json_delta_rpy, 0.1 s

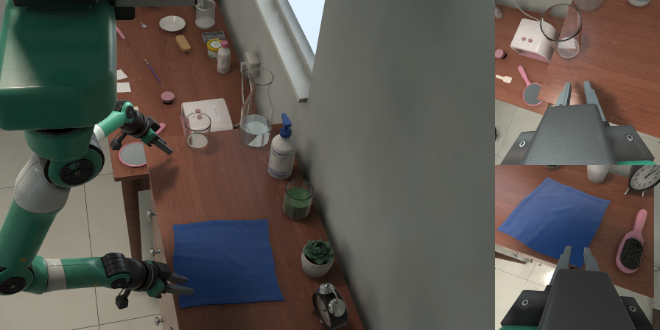R 200 -128 1022, 64 24 -73, 35 -94 0, 25. L 178 350 1016, 48 25 -84, 45 -89 -1, 25. Base. Camera 141 -1002 2420, 14 66 -74, 99 -14 7

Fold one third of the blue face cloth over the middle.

{"right": {"position": {"x": -1.4, "y": -0.2, "z": -2.0}}, "left": {"position": {"x": 3.0, "y": -22.6, "z": -1.6}, "rotation": {"roll": -0.2, "pitch": 1.0, "yaw": -3.6}}}
